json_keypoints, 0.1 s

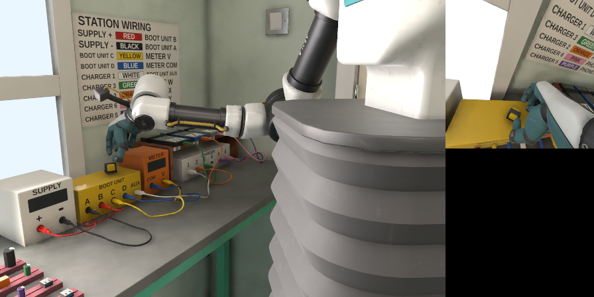R 484 -497 118, 29 4 -96, 46 -88 10, 23, tips 16 21 107, 16 73 108, 6 44 74, -10 40 66, -22 39 59. Base. Camera 245 434 361, -5 -97 -23, -100 5 0
{"arm": {"points": [448.9, -501.9, 232.8, 474.2, -477.9, 116.0, 493.9, -515.8, 120.4], "thumb": [16.4, 20.5, 106.5], "index": [16.4, 73.4, 108.0], "middle": [6.2, 43.7, 74.2], "ring": [-9.8, 40.4, 65.8], "little": [-21.5, 39.0, 59.1]}, "base": [0.0, 0.0, 0.000]}

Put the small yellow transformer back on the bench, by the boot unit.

{"arm": {"points": [454.4, -500.9, 218.0, 479.8, -477.0, 101.2, 499.6, -515.1, 105.7], "thumb": [16.3, 20.4, 106.5], "index": [16.1, 73.4, 107.9], "middle": [6.5, 43.4, 74.0], "ring": [-9.9, 40.4, 66.0], "little": [-21.3, 39.3, 59.0]}, "base": [0.1, -0.1, 0.000]}
